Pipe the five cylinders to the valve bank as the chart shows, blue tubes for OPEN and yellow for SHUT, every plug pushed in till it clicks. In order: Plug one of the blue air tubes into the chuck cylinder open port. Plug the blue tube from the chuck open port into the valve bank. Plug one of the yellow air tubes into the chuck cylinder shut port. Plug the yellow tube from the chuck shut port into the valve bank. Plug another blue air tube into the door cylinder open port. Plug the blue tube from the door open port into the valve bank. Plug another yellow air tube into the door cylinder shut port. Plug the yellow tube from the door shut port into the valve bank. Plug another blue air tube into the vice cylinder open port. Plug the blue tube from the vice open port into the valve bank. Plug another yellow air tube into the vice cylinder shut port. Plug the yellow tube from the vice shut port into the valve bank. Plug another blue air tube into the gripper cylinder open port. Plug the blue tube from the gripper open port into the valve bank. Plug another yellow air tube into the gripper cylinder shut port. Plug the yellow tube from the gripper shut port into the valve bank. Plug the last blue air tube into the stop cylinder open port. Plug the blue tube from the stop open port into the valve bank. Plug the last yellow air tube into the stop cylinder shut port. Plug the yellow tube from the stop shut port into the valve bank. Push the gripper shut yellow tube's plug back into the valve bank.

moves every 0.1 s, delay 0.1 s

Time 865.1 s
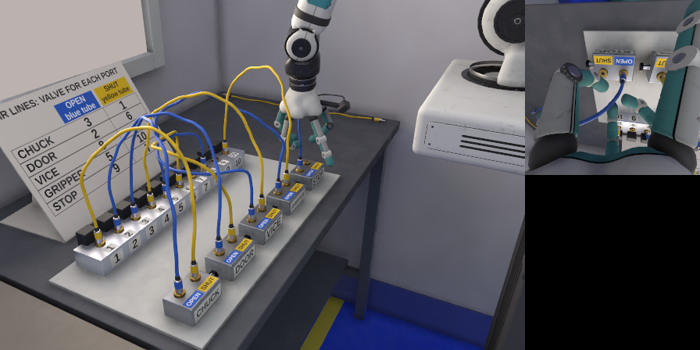C528 R522613507504599511401506486028t500477633i612463630m513517633r487518632l387463629e557460476

R506490513488499505500
R512483523487500506500l499500499
R518474535487502506500
R521472542493505503500
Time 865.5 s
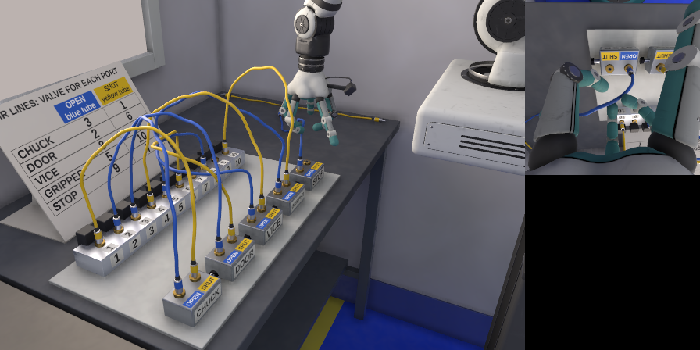C528 R525607516496600493401495486029t500478633i612463630m513518633r487518632l389464631e565458483

R519475543501507499500
R510485536505499497500
R500496528506487496500
R491508520505472497500
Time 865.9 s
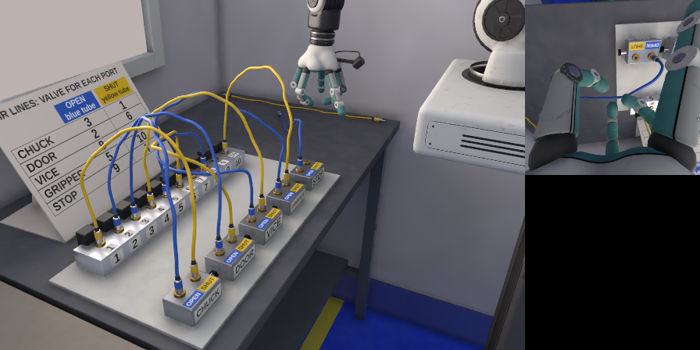C528 R531598533496600493401495487029t500478633i612463630m513518633r487518632l389464631e574456487

R485515513503461499500
R483518510502456500500
R482518509502455500500
R482517509502454501500
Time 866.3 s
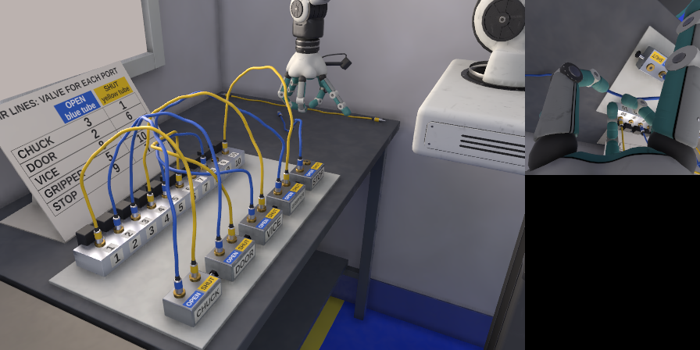C528 R524605540501600496425498434029t500478633i612464630m513518633r487518632l389464631e567462492

R483517509502454501500
R483518510502455501500
R483518510501456501500
R484521509501460501500
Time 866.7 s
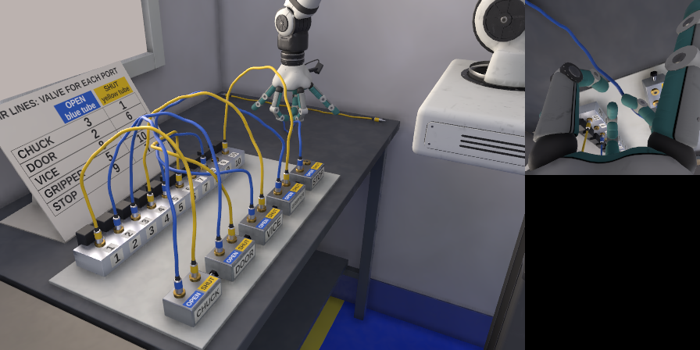C528 R516613544502600499486499401029t500478633i612464630m513518633r487518632l389464631e560470497

R485524508501467501500
R487530507500479501500
R489533506500490501500
R493522504
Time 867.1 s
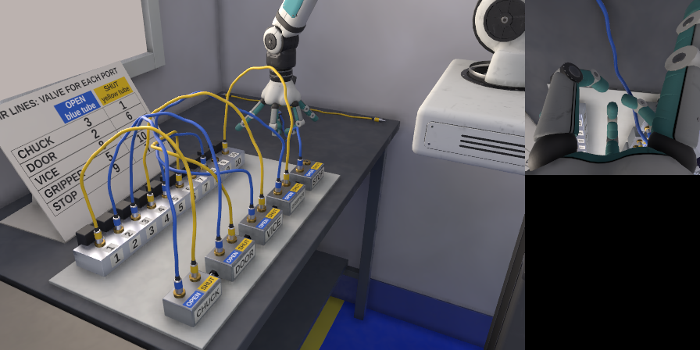C528 R509626548501600499528499404029t500478633i612464630m513518633r487518632l389464631e553481502

R498507501501499501500
R501500500
hold
hold
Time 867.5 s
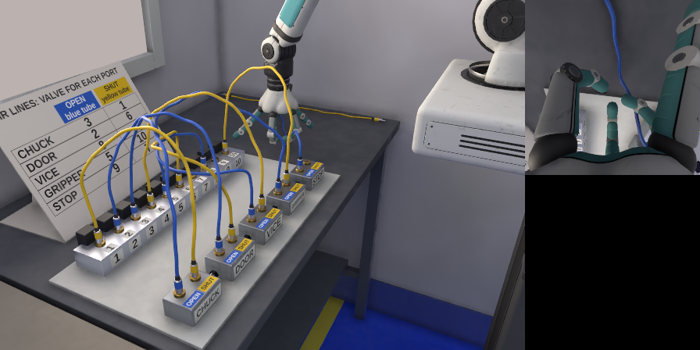C528 R508630548500600500530500405029t500477633i612464630m513518633r487518632l389464631e551486504

R501492500500512500500
R501486501500526500500
R502489501500535500500
R503496502500540500500
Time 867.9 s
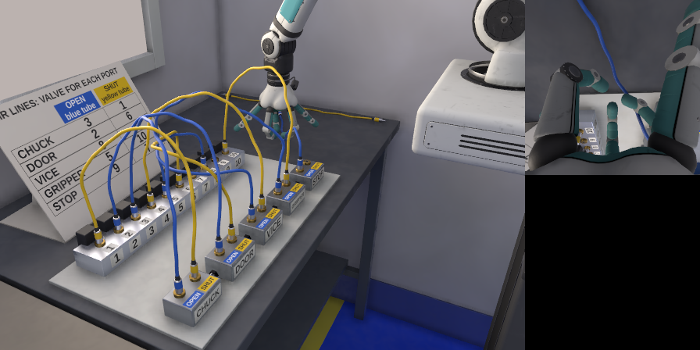C528 R508626549500600500504500400029t500477633i612464630m513517633r487518632l389464631e551484503

R502499502500543500500
R502499502500544500500
R502499502500544500500
R503499502500544500500
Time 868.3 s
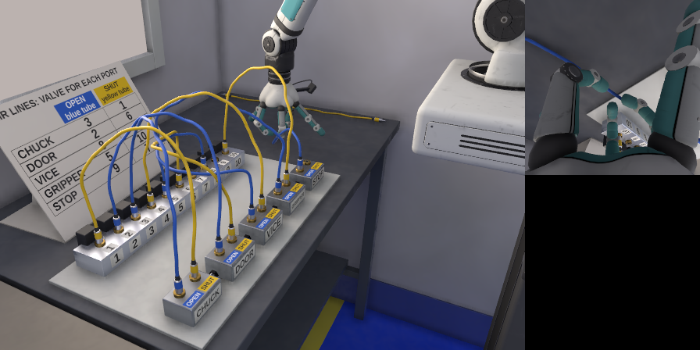C528 R509626550501600500442500419029t500477633i612464630m513517633r487518632l389464631e552483503

R503499502500545500500
R502498502500545500500
R502498503500544500500
R502499503500544500500
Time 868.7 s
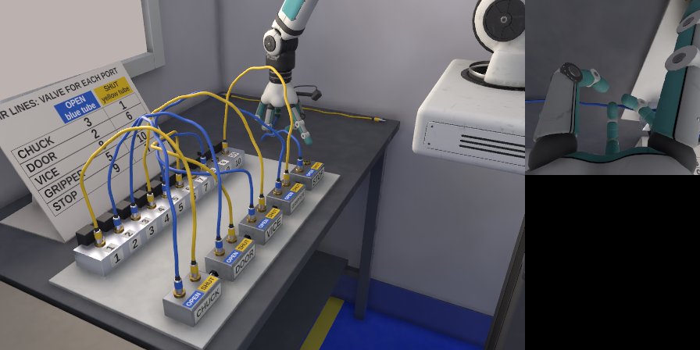C528 R509626551500600500403500474029t500477633i612464630m513517633r487518632l389464631e553484504

R502499502500544500500
R502499502500544500500
R503499502500544500500
R503499502500544500500
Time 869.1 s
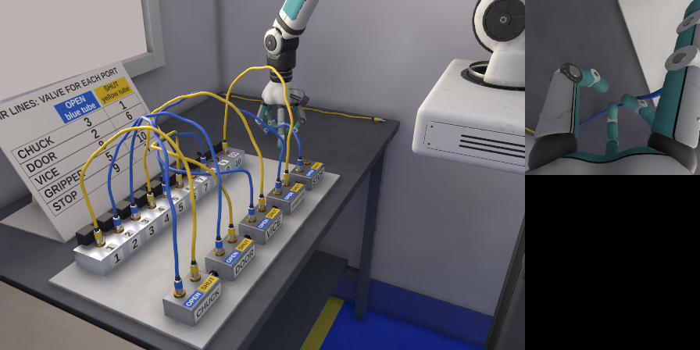C528 R510626552500600499409500541029t500477633i612464630m513517633r487518632l389464631e553484505

R502498502500544500500
R502498502500544500500
R502499502500544500500
R502499502500544500500i501500499
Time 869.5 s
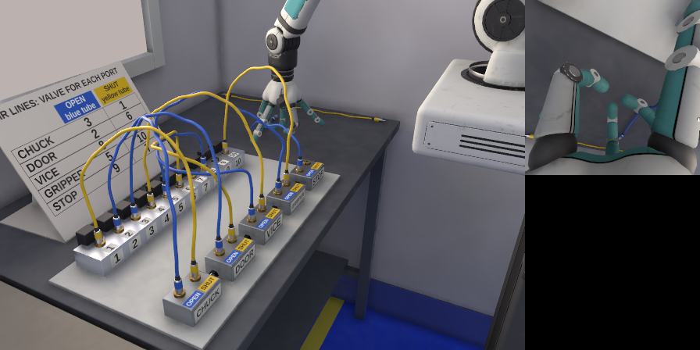C528 R511625553500600499455501589029t500477633i612463630m513517633r487518632l389464631e554484505

R502499502500545500500
R503499502500545500500
R503499502500544500500i502500498
R502498502500544500500i502499497
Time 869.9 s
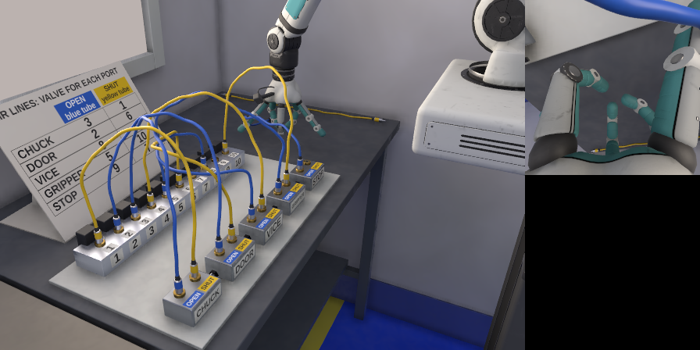C528 R511625554500600499522501598029t500477633i612464630m513517633r487518632l389464631e554484506

R502498502500544500500i503499496
R503499502500544500500i504499495
R503499502500544500500
R502499502500544500500i504499496
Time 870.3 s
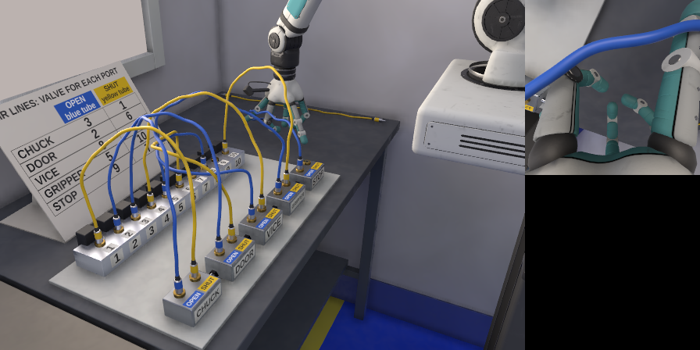C528 R512625555500600500578501562029t500478633i611464631m513517633r487518632l389464631e555484506

R502499502500544500500
R502502502500541500500
R503509503500533500500i503499497
R504514504500524500500
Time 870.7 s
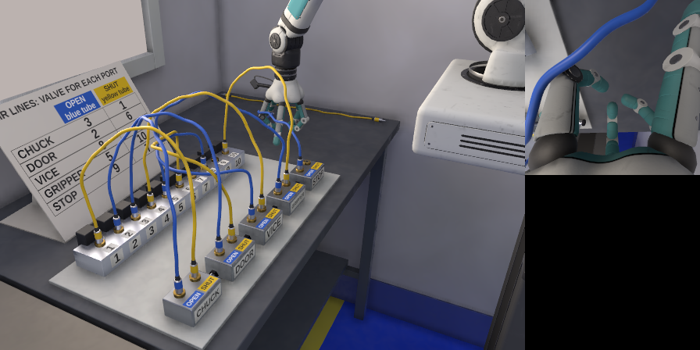C528 R513626557500600500600500504028t500478633i612464630m513517633r487518632l389464631e555484507

R503510503500513500500t500501500
R501503501i502499498
R501500500500501500500
hold
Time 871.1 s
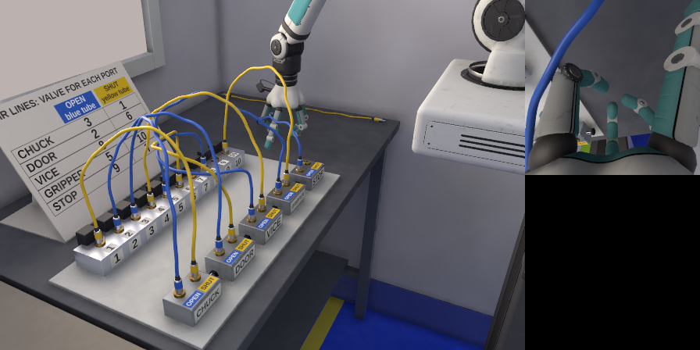C528 R513630558500600500599500486028t500478633i612464630m513517633r487518632l389464631e554488509

Ri500500499
hold
R502499500500499500500
R511499505501496500500i502499498
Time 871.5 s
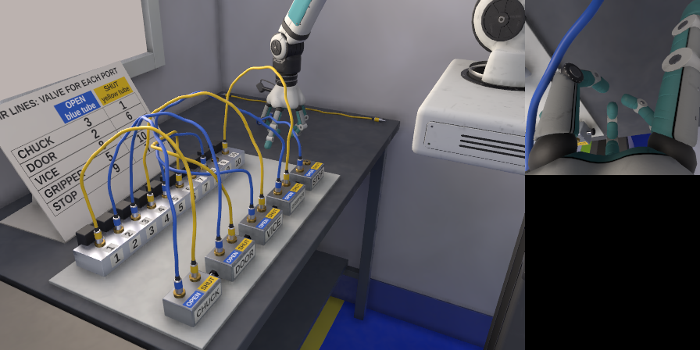C528 R513630558500600499599500486028t500479633i610464632m513517633r487518632l389464631e554488509

R521499511501494500500i502499498
R525499514500493500500
R524499515500492500500i504499496
R524499514500492500500i504499496
